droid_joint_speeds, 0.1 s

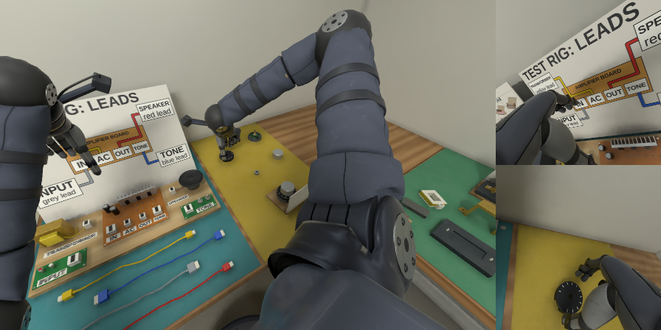R joints -40 128 14 109 67 -60 113, 513 -451 33, 0 0 -100, 53 -85 0, 64, tips 15 8 124, 23 89 126, 6 87 125, -10 40 65, -21 39 59. L joints 71 -16 -36 74 9 -110 41, 604 -87 189, 0 0 -100, -100 0 0, 96, tips 15 12 123, 21 -106 124, 4 -106 125, -13 -107 122, -28 -104 102. Torso joints 562. Camera 102 -65 479, 45 -57 -68, -78 -62 0

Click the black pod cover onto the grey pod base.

[-0.10, 0.02, 0.03, -0.04, -0.04, 0.04, 0.05, 0.32, 0.000, 0.000, 0.000, 0.000, 0.000, 0.000, 0.000, 0.000, 0.000, 0.000, 0.000, 0.000, 0.000, 0.000, 0.000, 0.00, 0.00, 0.00, 0.00, 0.00, 0.00, 0.00, 0.00, 0.000, 0.000, 0.000, 0.000, 0.000, 0.000, 0.000, 0.000, 0.000, 0.000, 0.000, 0.000, 0.000, 0.000, 0.000, 0.000]
